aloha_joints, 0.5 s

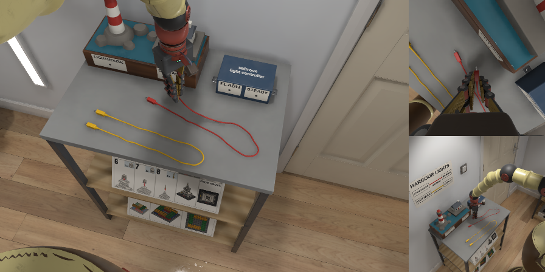R joints -21 49 33 63 0 34 -51, 657 249 65, 1 1 -100, 95 -31 0, 11. Torso joints 419. Base. Camera 196 -127 789, 45 26 -85, 55 -83 3
[-0.375, 0.863, 0.579, 1.097, 0.008, 0.590, -0.889, 0.08, 0.419, 0.000, 0.000, 0.000]

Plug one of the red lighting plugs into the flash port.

[-0.231, 0.867, 0.576, 1.096, 0.005, 0.602, -0.418, 0.00, 0.419, 0.000, 0.000, 0.000]
